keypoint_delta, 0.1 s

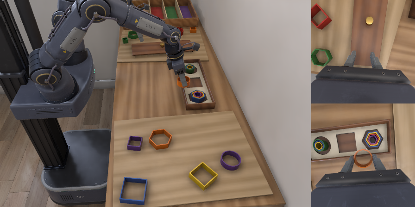R 114 662 887, 30 95 1, 4 0 -100, 56. L -89 664 1283, 30 95 4, 14 -1 -99, 44. Base. Camera 750, -1 67 74, 100 1 0

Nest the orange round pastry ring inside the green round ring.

R516500548492499503504500513 L464499528503500505497499504 B500500500
